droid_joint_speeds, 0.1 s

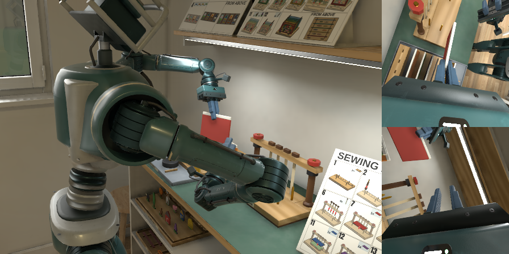R joints 69 25 -124 107 -80 -84 32, 423 22 211, 64 56 53, -52 -20 83, 22. L joints 107 60 -109 86 130 -76 -56, 488 269 233, -4 -53 -85, -96 -20 17, 5. Torso joints 447. Base. Camera -127 -950 615, 37 88 -30, 92 -38 2

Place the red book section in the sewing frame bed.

[0.01, 0.01, 0.00, 0.01, 0.00, 0.00, 0.00, 0.80, 0.07, -0.46, -0.13, -0.31, 0.81, 0.00, 0.56, 1.00, -0.003, 0.000, 0.000, 0.00]
